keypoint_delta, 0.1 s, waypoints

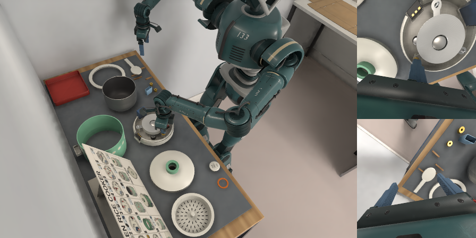R -141 894 1168, 0 100 0, -15 0 -99, 102. L -21 966 671, 0 100 0, 21 0 98, 0. Base. Camera 1046, 4 79 61, 100 -5 0

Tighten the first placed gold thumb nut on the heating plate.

R509518466464499454538500545 L500501500487500498512500500 B500500499
